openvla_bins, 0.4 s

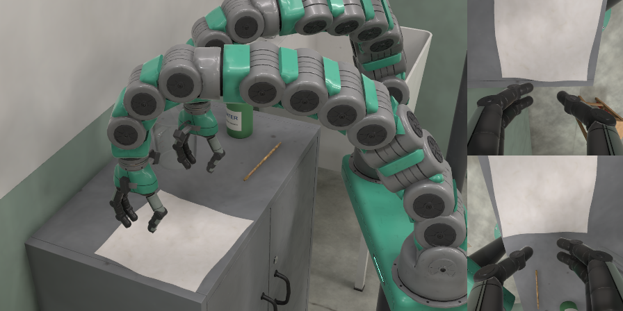R -78 19 1602, 1 82 57, -88 -27 40, 36, tips 0 -27 145, 12 26 147, -12 26 147. L -190 136 1433, 2 82 57, 88 26 -40, 35, tips 0 27 145, 12 -26 147, -12 -26 147. Camera 1051, -1 -83 -56

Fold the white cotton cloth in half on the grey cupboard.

128 135 131 128 128 128 73 128 128 128 128 128 128 128 128 128 128 133 133 128 128 128 72 128 128 128 128 128 128 128 128 128
